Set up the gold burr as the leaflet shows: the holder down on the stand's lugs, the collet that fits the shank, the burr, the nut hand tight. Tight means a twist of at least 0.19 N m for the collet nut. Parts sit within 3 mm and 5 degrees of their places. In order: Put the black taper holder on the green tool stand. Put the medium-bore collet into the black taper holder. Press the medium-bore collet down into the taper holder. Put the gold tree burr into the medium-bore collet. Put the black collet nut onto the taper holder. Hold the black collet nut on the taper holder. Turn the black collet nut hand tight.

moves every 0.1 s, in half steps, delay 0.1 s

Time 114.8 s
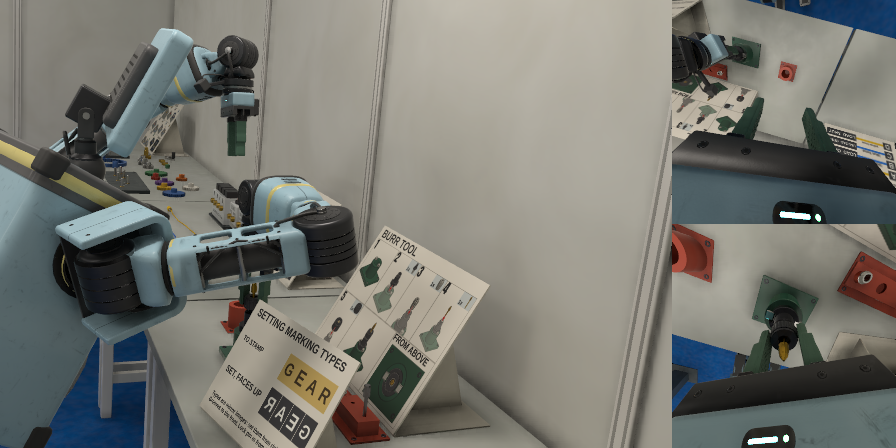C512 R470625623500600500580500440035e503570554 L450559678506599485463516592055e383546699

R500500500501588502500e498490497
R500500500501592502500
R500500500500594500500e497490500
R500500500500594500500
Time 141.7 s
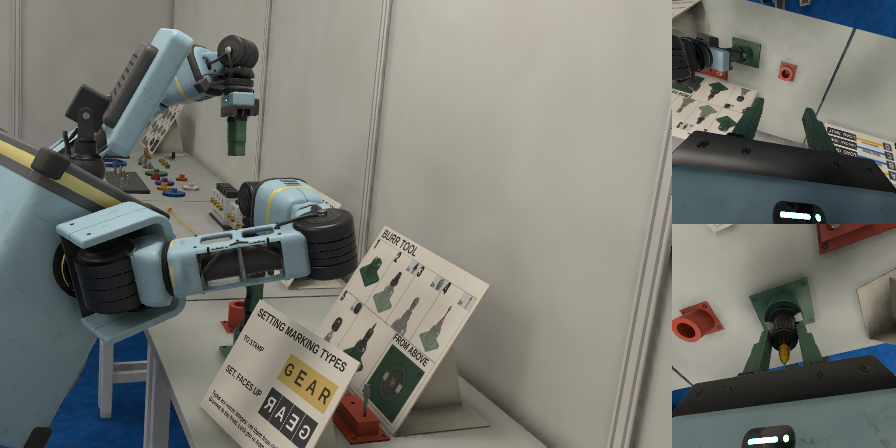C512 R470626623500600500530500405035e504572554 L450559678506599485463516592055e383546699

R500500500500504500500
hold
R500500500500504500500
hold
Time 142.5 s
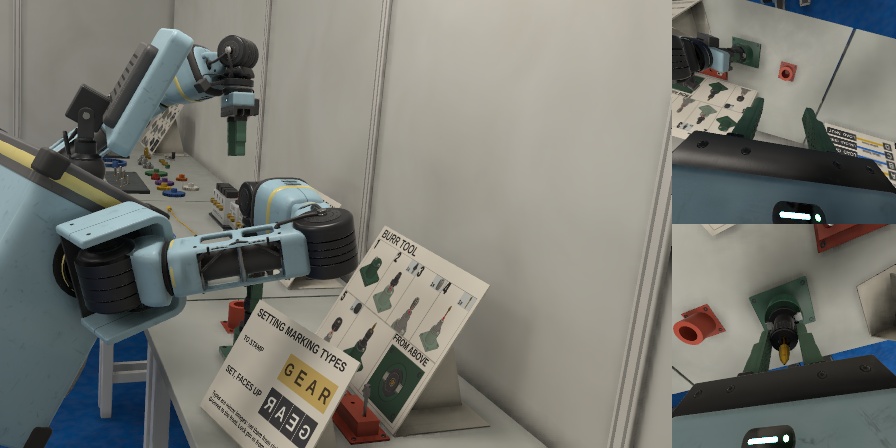C512 R470626623500600500527500404035e504572554 L450559678506599485463516592055e383546699

hold
hold
hold
R500500500500504500500
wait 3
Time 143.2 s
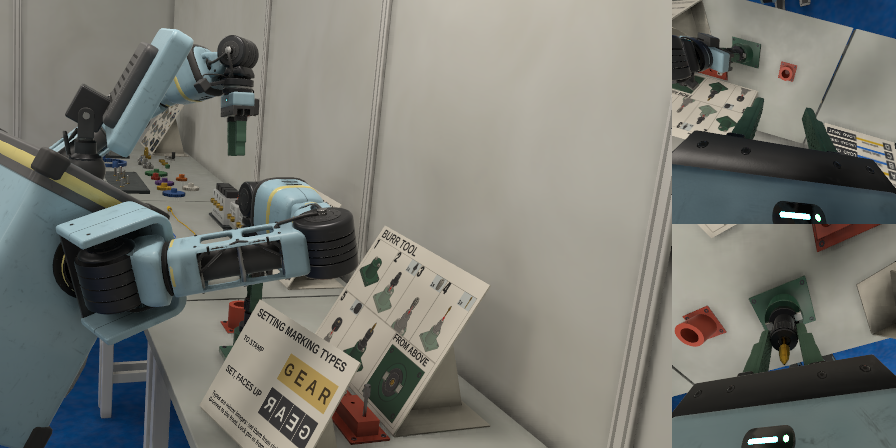C512 R470626623500600500525500403035e504571554 L450559678506599485463516592055e383546699

R500500500500504500500
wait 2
R500500500500504500500
hold
R500500500500504500500
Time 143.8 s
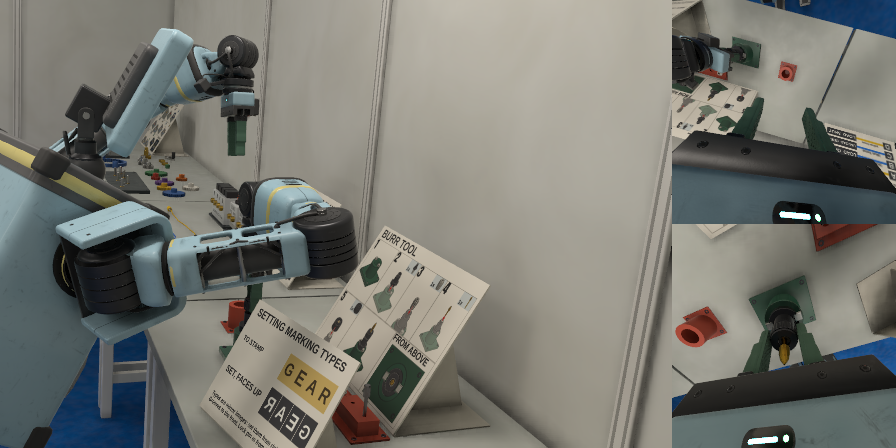C512 R470626623500600500524500403035e504571554 L450559678506599485463516592055e383546699

R500500500500506500500
R500500500500506500500
R500500500500506500500
hold
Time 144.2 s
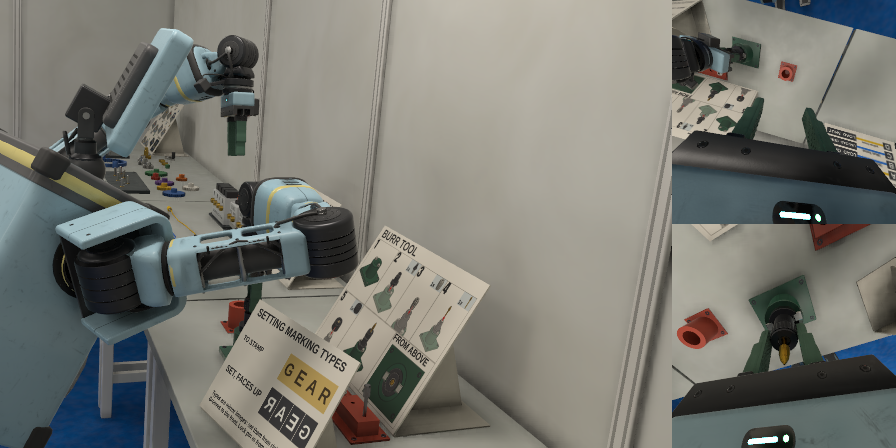C512 R470626623500600500522500402035e504571554 L450559678506599485463516592055e383546699

R500500500500506500500
hold
R500500500500506500500
hold
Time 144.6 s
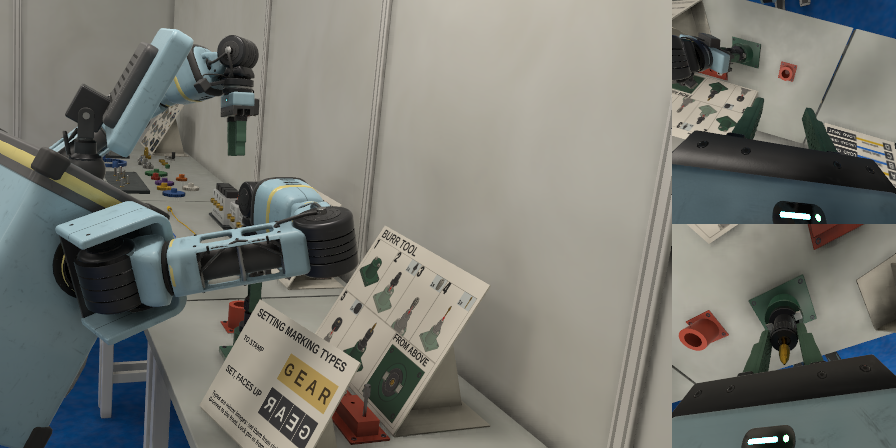C512 R470626623500600500519500402035e504571554 L450559678506599485463516592055e383546699

R500500500500504500500
R500500500500506500500
R500500500500506500500
R500500500500506500500
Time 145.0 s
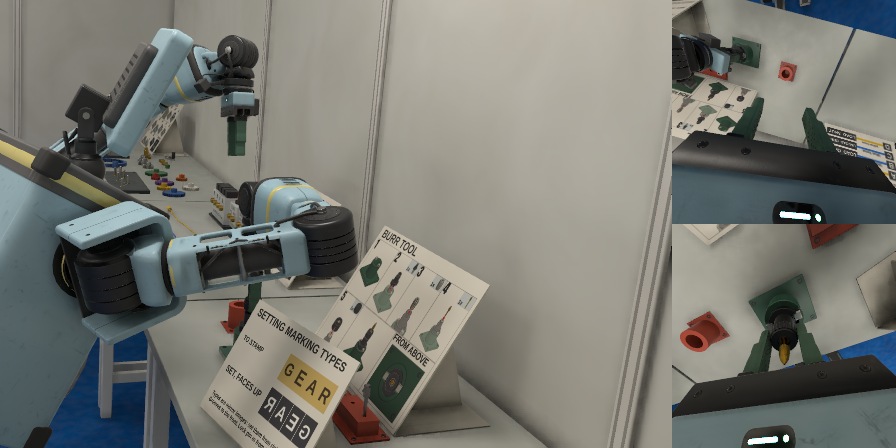C512 R470626623500600500517500401035e504571554 L450559678506599485463516592055e383546699

R500500500500506500500
hold
R500500500500506500500
hold
